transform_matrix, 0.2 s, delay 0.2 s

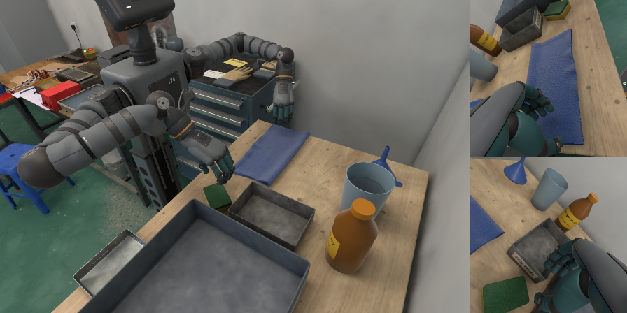R 396 -126 153, 0 0 -100, 97 26 0, 40, tips 15 19 124, 21 74 125, 4 74 125, -13 75 121, -28 77 109. L 359 302 74, -5 9 -99, -43 89 10, 40, tips 15 -19 124, 21 -74 125, 4 -74 125, -13 -75 122, -28 -77 109. Camera 741 -482 628, -46 60 -65, 82 57 -6
right matrix: -0.257 0.966 -0.003 0.396 0.966 0.257 0.001 -0.126 0.002 -0.003 -1.000 0.153; gripper: 0.040; thumb: 0.015 0.019 0.124; index: 0.021 0.074 0.125; middle: 0.004 0.074 0.125; ring: -0.013 0.075 0.121; little: -0.028 0.077 0.109
left matrix: -0.899 -0.435 -0.049 0.359 -0.437 0.895 0.091 0.302 0.005 0.104 -0.995 0.074; gripper: 0.040; thumb: 0.015 -0.019 0.124; index: 0.021 -0.074 0.125; middle: 0.004 -0.074 0.125; ring: -0.013 -0.075 0.122; little: -0.028 -0.077 0.109

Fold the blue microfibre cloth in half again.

right matrix: -0.256 0.967 -0.003 0.396 0.967 0.256 0.001 -0.126 0.002 -0.003 -1.000 0.153; gripper: 0.041
left matrix: -0.985 -0.170 -0.010 0.381 -0.171 0.984 0.044 0.303 0.002 0.045 -0.999 0.075
